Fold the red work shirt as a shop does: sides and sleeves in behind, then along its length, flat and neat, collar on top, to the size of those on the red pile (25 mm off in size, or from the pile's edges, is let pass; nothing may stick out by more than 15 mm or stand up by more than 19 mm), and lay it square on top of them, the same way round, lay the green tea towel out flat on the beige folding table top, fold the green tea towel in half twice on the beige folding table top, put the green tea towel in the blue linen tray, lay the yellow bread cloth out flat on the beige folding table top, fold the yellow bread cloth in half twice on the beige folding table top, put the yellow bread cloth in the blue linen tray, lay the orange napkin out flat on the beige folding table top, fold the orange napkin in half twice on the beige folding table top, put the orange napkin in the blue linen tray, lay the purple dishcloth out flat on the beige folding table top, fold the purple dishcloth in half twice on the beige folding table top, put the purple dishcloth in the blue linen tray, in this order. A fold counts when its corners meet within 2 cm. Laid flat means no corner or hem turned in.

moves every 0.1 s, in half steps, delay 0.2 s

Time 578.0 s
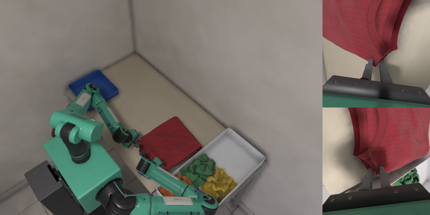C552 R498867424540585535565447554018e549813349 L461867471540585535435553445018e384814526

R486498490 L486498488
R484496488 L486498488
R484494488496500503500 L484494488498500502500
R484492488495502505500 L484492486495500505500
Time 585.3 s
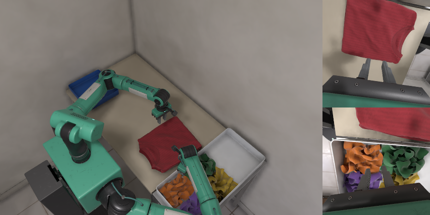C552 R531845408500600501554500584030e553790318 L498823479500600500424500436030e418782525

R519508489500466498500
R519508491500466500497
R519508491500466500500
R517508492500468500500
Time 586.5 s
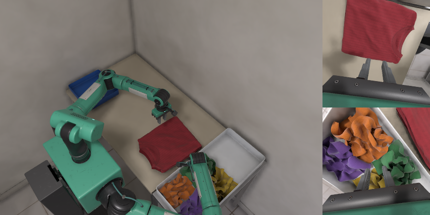C552 R543855403499600500481500598032e551790311 L498823479500600500424500436030e418782525

R510524499500468500500
R508526499500466500500
R510524497500466500500
R510522497500468500500
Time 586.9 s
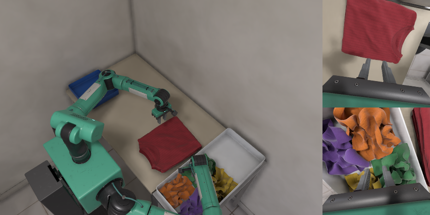C552 R545860403499600500461499592032e551791311 L498823479500600500424500435030e418782525

R508520497500472500500
R506518497500476498500
R504512499500482498500
R500506500500490500500
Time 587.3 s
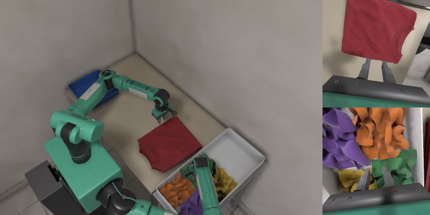C552 R548865402499600500441499581032e551792311 L498823479500600500424500436030e418782525

R498502500500496500500
hold
hold
hold
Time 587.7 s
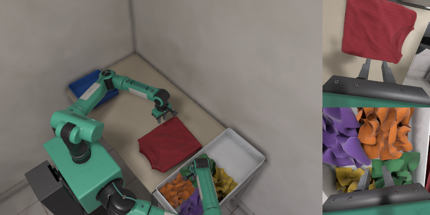C552 R548867402499600500436500577032e551793311 L498823479500600500424500436030e418782525

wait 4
R496502501
R496506501
R496514501
R496522501500500500503
R496528499
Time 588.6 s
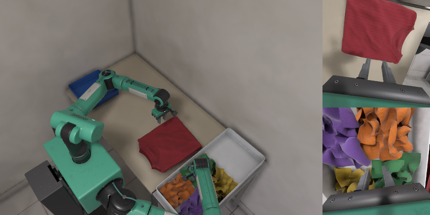C552 R548868403500600500436500577032e551793311 L498823479500600500424500436030e418782525

R496528499502500500495
R496528501
R496526499
R496518501
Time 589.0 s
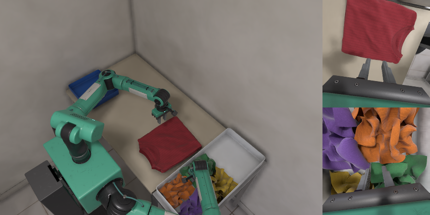C552 R548875402499600500436499577030e550796312 L498823479500600500424500436030e418782525

R496510501
hold
hold
hold
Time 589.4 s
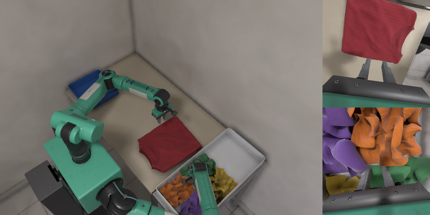C552 R547878403499600501436499577030e550798312 L498823479500600500424500436030e418782525

R498500500
R500506500
R498510498
R498510498
R498510500
R498510500
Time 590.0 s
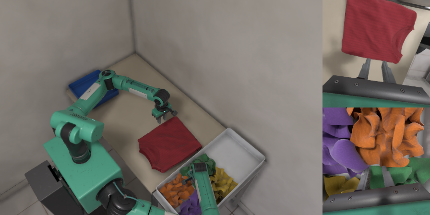C552 R547879402499600501436499577030e550798313 L498823479500600500424500436030e418782525

R498510500
R498510500
R498510498
R498498498
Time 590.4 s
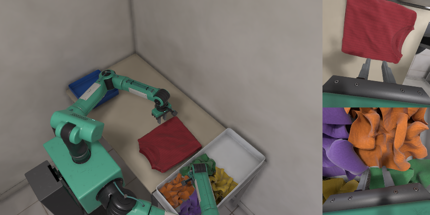C552 R548882403499600501436499577030e550799313 L498823479500600500424500436030e418782525

hold
hold
hold
hold
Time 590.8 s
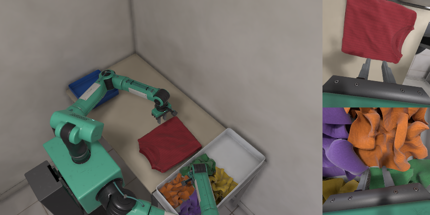C552 R548882403499600501436499577030e550799313 L498823479500600500424500435030e418782525

hold
R500498498498500500494
R501498496498500500490
R503500494
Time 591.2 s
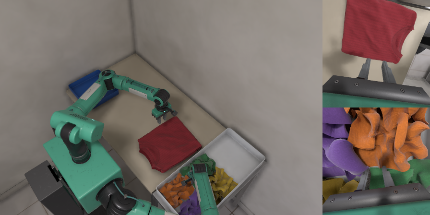C552 R548882402499600501436499577030e550799313 L498823479500600500424500436030e418782525

R503500494500500498492
R501500494
R501500494500500500496
R501498494
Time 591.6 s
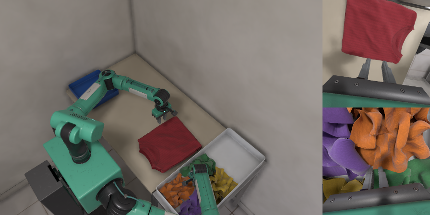C552 R548882402499600500436499577012e550799312 L498823479500600500424500436030e418782525

R503498494500500500495
hold
R501500496
hold
